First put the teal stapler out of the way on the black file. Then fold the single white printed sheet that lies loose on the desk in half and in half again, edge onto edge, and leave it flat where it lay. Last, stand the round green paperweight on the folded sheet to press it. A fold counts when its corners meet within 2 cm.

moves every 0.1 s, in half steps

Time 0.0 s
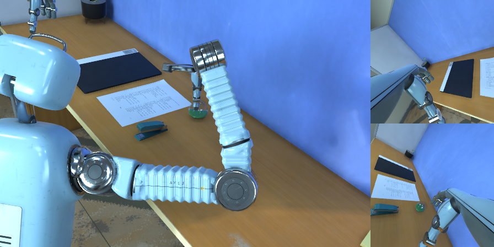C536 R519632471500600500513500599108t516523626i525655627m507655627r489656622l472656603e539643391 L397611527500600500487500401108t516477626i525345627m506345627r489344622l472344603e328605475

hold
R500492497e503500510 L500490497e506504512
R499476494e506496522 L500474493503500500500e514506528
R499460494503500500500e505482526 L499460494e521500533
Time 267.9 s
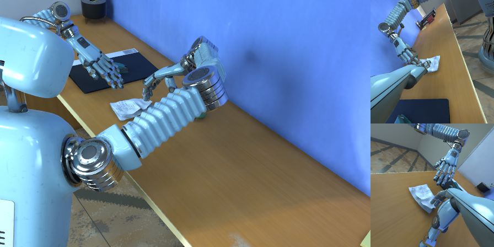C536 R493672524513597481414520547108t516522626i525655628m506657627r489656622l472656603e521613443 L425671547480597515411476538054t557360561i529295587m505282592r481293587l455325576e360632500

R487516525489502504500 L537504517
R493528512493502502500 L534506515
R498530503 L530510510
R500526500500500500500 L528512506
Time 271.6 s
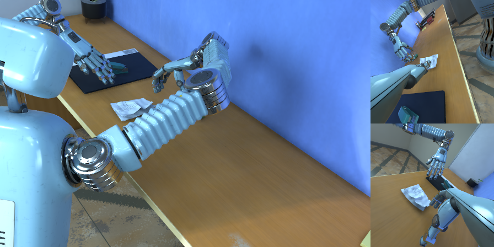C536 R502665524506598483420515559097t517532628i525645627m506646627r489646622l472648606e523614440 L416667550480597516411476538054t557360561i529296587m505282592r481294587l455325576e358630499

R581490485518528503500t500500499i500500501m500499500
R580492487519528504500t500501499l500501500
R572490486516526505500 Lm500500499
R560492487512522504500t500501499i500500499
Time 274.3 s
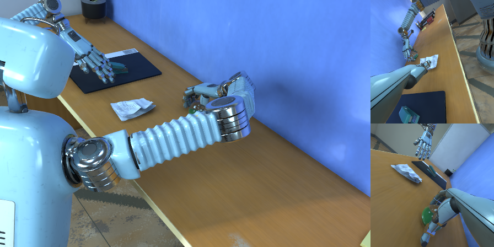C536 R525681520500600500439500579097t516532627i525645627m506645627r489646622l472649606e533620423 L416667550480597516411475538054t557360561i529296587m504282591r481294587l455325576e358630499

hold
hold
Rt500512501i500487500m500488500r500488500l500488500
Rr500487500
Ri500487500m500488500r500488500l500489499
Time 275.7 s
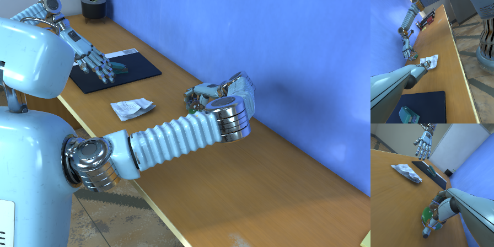C536 R525681520500600500439500579067t517547628i525629628m506633628r489629622l472629606e533620423 L416667550480597516411475538054t557360561i529296587m504282591r481294587l455325576e358630499

R500472500
R498442499
R493420500
R482418501
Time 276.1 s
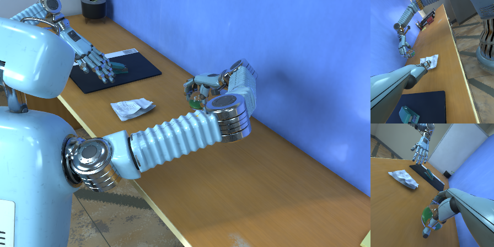C536 R524669520500600500439500579067t517548628i525629628m506633628r489629622l472629606e533618421 L416667550480597516411475538054t557360561i529296587m504282591r481294587l455325576e358630499

R456436505
R428458506
R410478508
R402488507 L498498499
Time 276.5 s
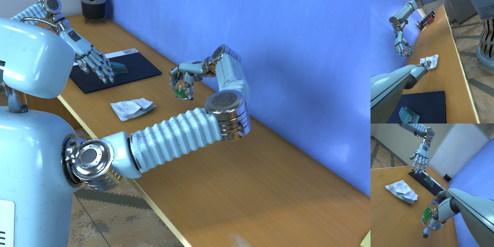C536 R508662522500600499439501580067t517548628i525629628m506633628r489629622l472629606e533616420 L416667550480597516411475538054t557360561i529296587m504282591r481294587l455325576e358630499

R402492507502500501500
R404492506
R404494506
R404494506
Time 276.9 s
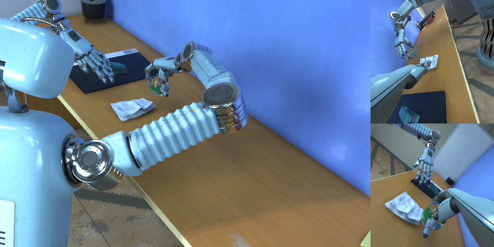C536 R487661524500600500440500580067t517548628i525629628m506633628r489629622l472629606e531613423 L416667550480597516411475538054t557360561i529296587m504282591r481294587l455325576e358629499

R414500506
R426510505
R453524503e492500521
R480530500
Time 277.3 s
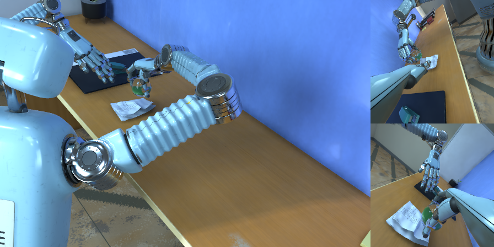C536 R474665525500600499439501580067t517548628i525629628m506633628r489629622l472629606e528610429 L416666550480597516411475538054t557360561i529296587m504282591r481294587l455325576e358629499

R497520498
hold
hold
hold
R500514500t499511500r501496501
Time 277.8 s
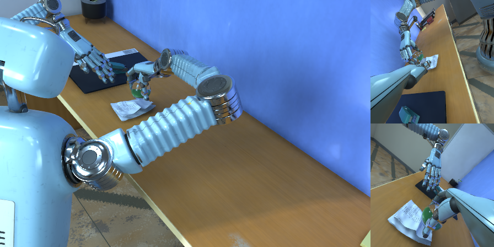C536 R474667525500600500439500580067t517548628i525629628m506633628r489629622l472629606e528611429 L416667550480597516411475538054t557360561i529296587m504282591r481294587l455325576e358629499

R500532500
R498540499
R498536499
R500528497
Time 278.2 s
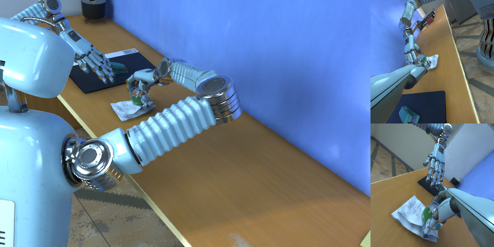C536 R474675525500600500439500580067t516548628i525629628m506633628r489629623l472629606e528613430 L416667550480597516411475538054t557360561i529296587m504282591r481294587l455325576e358629499

R501522498
R500518500
R498514499
R500506497
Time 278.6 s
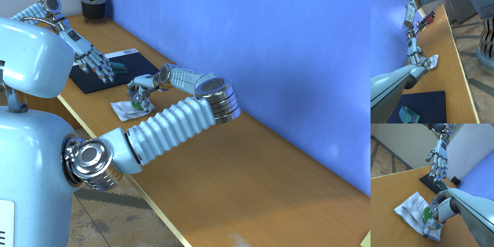C536 R474680525500600500439500580067t516548628i525629628m506633628r489629623l472629606e528614431 L416667550480597516411475538054t557360561i529296587m504282591r481294587l455325576e358629499

hold
hold
R500500500
L502500494
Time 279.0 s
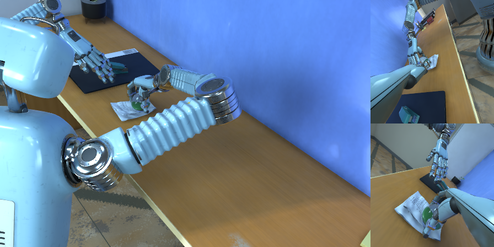C536 R474680525500600500439500580067t516548628i525629628m506633628r489629623l472629606e528614431 L416667550480597516411475538054t557360561i529296587m504282591r481294587l455325576e358629499

R500502500 L512506474
R500506500 L524514451504500498500
L531520431505502496500
L534522423504502498500e448512486
